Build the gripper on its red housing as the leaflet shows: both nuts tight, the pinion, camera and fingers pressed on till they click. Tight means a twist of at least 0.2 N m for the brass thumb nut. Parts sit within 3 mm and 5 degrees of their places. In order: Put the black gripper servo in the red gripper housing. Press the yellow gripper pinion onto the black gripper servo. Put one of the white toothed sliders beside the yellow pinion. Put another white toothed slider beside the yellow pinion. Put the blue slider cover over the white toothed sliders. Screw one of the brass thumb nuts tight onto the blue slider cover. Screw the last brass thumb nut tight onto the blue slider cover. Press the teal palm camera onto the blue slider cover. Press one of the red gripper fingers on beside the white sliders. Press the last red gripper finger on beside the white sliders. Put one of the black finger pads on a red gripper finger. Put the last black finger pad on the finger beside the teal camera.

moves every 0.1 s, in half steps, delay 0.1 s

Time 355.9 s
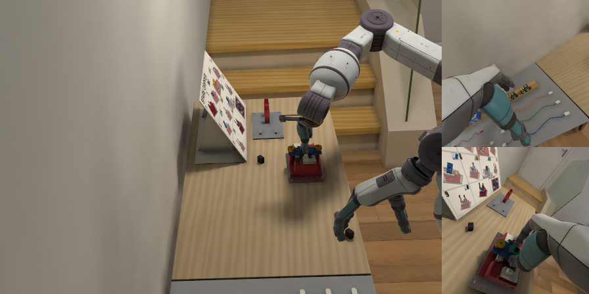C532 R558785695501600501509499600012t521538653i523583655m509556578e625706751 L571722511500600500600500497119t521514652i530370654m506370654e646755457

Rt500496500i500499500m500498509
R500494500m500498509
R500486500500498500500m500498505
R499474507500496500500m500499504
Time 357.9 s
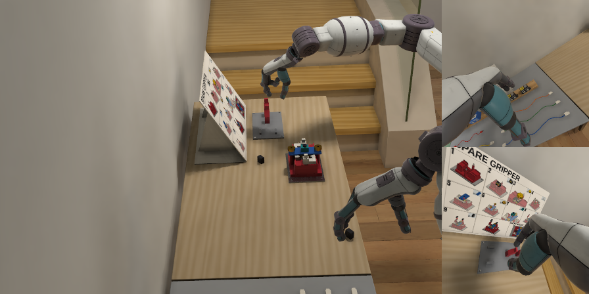C532 R538769765502600501412501547019t521530653i523585655m508554593e671724782 L571722511500600500600500497119t521514652i530370654m506370654e646755457

R472540598499454503500
R475540587499458503500
R481540572499464503500
R486530549499474503500
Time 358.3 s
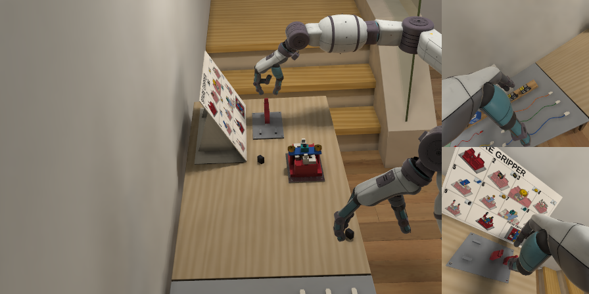C532 R532776785501600500401501515019t521530653i523585655m508554593e672727782 L571722511500600500600500497119t521514652i530370654m506370654e646755457

R491518530499484503500
R496506514
hold
R500500500
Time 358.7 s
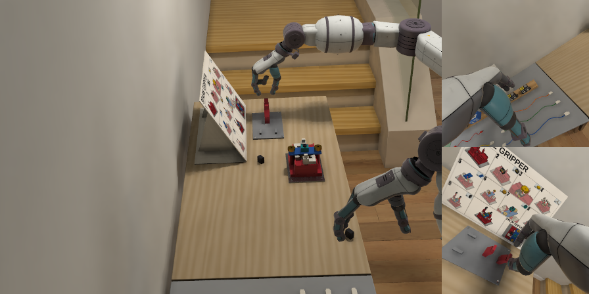C532 R531780791500600500400500504019t521530653i523585655m508554593e670729781 L571722511500600500600500497119t521514652i530370654m506370654e646755457

hold
R500504500
R500514500
R500526500
R500538500
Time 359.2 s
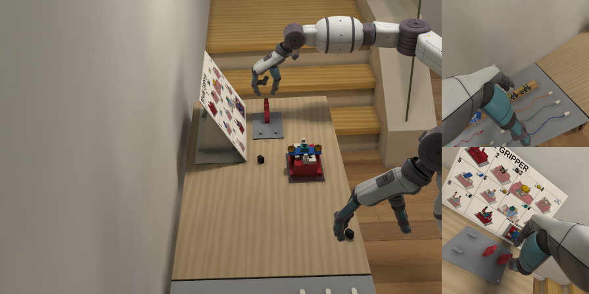C532 R531781791500600500400500505019t521530653i523585655m508554593e670729782 L571722511500600500600500497119t521514652i530370654m506370654e646755457

R500546500
R502544499
R501536497t500501500i500499500e498502501
R500524500t500505500i500496500
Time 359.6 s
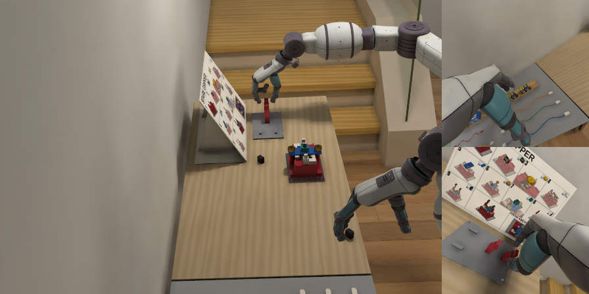C532 R531790791500600500400500505019t521530653i523585655m508554593e670731782 L571722511500600500600500497119t521514652i530370654m506370654e646755457

R500512500
R502508499i500495500
Rt500503500i500495500
Rt500503500i501495500
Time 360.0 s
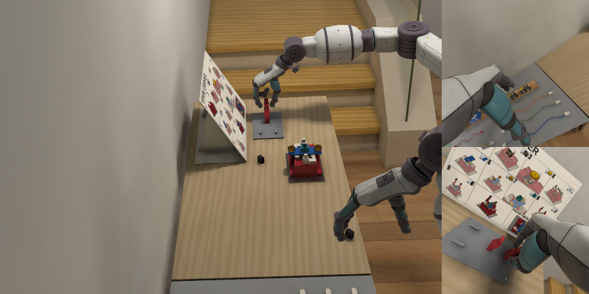C532 R531794791500600500400500505012t522535653i523581655m508554593e670731782 L571722511500600500600500497119t521514652i530370654m506370654e646755457

Rt500503500i501495500
Rt500503500i501495500
Rt500503500i500495500
Ri500497499
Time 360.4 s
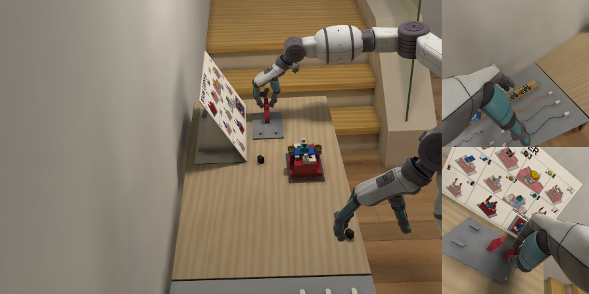C532 R531794791500600500400500505007t522538653i524576655m508554593e670731782 L571722511500600500600500497119t521514652i530370654m506370654e646755457

Rt501511497i502489496m501500497
Rt502520493i503481492m501499496
R498496501t502523492i503479492
R500488500500498500500i503479492m500500496
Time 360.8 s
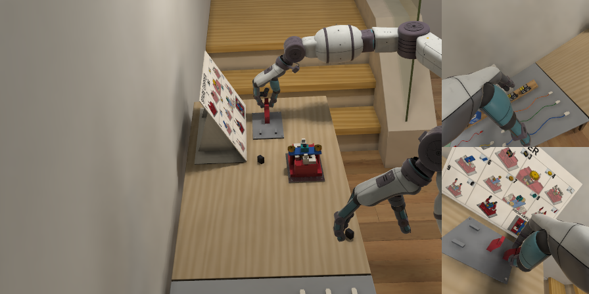C532 R531794791500600500400500505004t522539653i524573654m509554590e670731782 L571722511500600500600500497119t521514652i530370654m506370654e646755457

R501474497500496500500i504479492m500500496
R506466494500492500500m500500496
R518462488500480500500m500500496
R531462481500466500500
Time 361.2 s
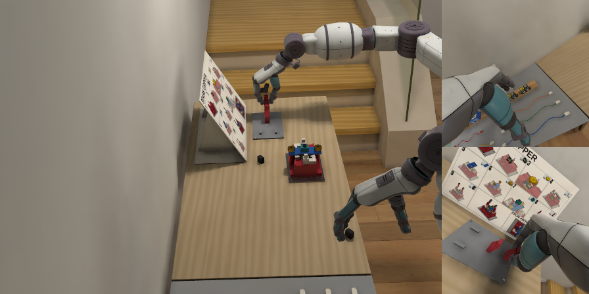C532 R531789790500600500400500501003t521540652i525573654m509554586e670731782 L571722511500600500600500497119t521514652i530370654m506370654e646755457

R541464470499454498500t504521493m500500496
R551468465499444498500
R554470461499438498500m500501497
R552472462497438499500e509494504
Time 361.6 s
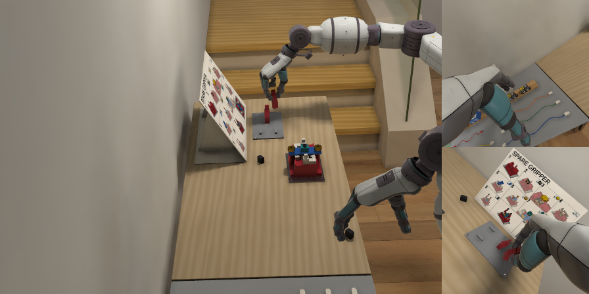C532 R540781784500600501405500469003t521540652i525573654m509554581e676731783 L571722511500600500600500497119t521514652i530370654m506370654e646755457

R550472458497438499500
R550472454499436498500m500501499
R549478448498436497500
R544478448498436497500
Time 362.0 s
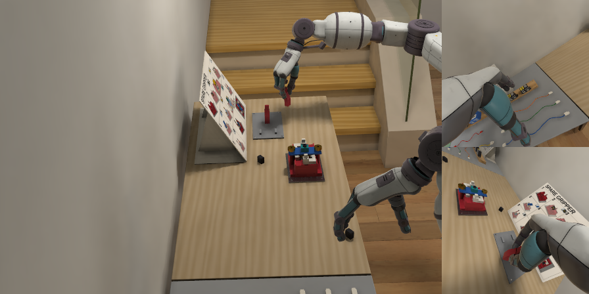C532 R551775775498600501429500429004t521540652i525573654m509555579e678731784 L571722511500600500600500497119t521514652i530370654m506370654e647755457

R542478447498436497500
R538478445500438496500e473486492 Le498500501
R536480441501438497500e469486490
R531484437499436498500t505521493e464488485
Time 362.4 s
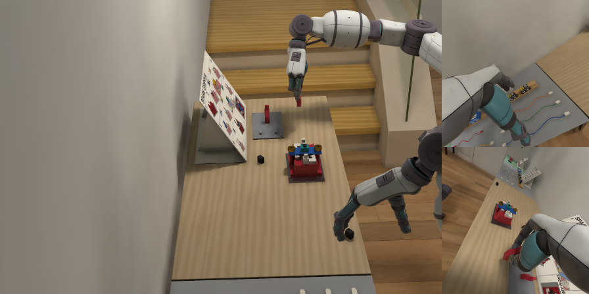C532 R560770763498600501469500405004t521540652i525573654m509556579e674729783 L571722511500600500600500497119t521514652i530370654m506370654e646755457

R524490432498436497500
R516492429500438496500
R507498425501438497500
R501502424501436497500e435490474
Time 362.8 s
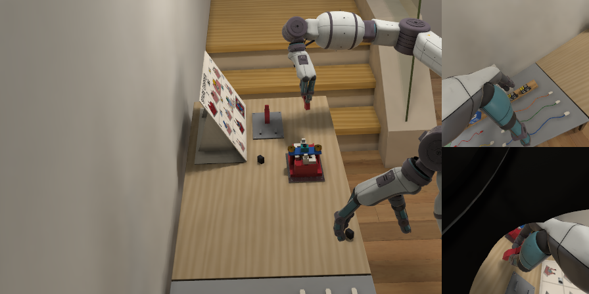C532 R566767749498600500516500401004t521540652i525573654m509556579e667728780 L571722511500600500600500497119t521514652i530370654m506370654e646755457

R497502424501436497500e431486470
R493500426501438497500e429486466
R490502428501438497500e426488461
R485502428501438497500e424486458
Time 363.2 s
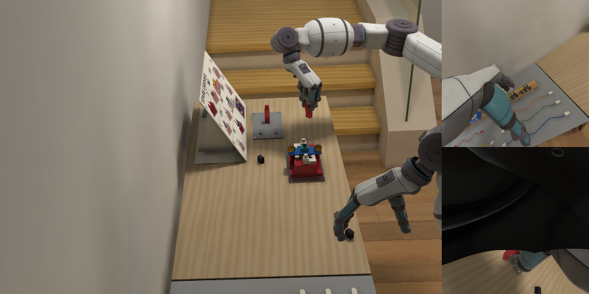C532 R566767733498600500560501420004t521540652i525573654m509556579e653725775 L571722511500600500600500497119t521514652i530370654m506370654e646755457

R481500428502438499500e425486452
R479498429502438499500e431464449 Le500500500
R478502432502440499500e437438444
R481504437502444499500t505522493e447436445
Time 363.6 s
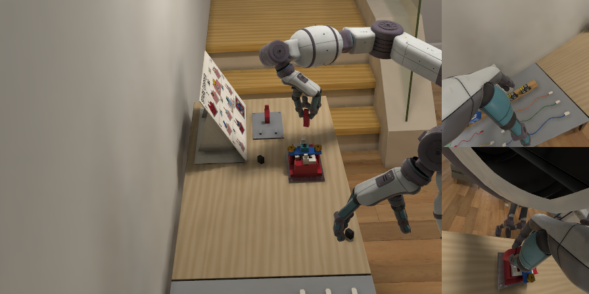C532 R562768718499600499590501456004t521540652i525573654m509556579e637720765 L571722511500600500600500497119t521514652i530370654m506370654e646755457

R486508450500456500500e460454456
R490512465501468502500e474470469
R495512482501482502500
R499510494500492500500
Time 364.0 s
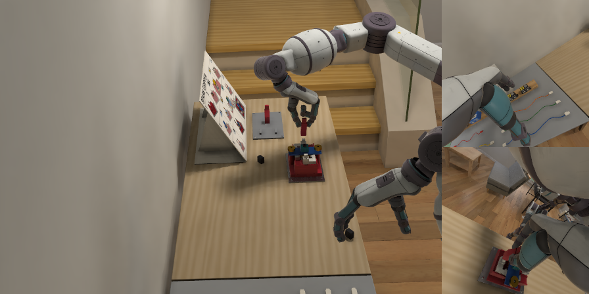C532 R558769706499600500599501489004t522540653i525573654m509556579e628710755 L571722510500600500600500497119t521514652i530370654m506370654e646755457

R499506498
hold
hold
hold
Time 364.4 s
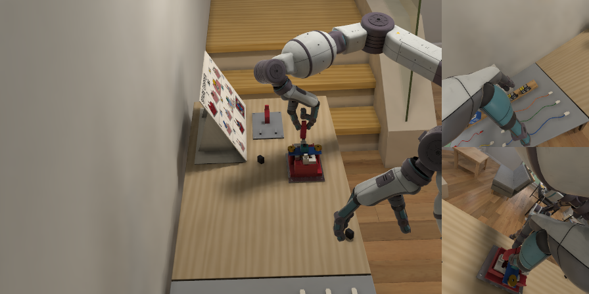C532 R558771705499600500600501493004t522540653i525573654m509556579e627710754 L571722511500600500600500497119t521514652i530370654m506370654e646755457

R500502500500506500500
R500506500499514498500
R500508500499512498500
R501510502499506498500
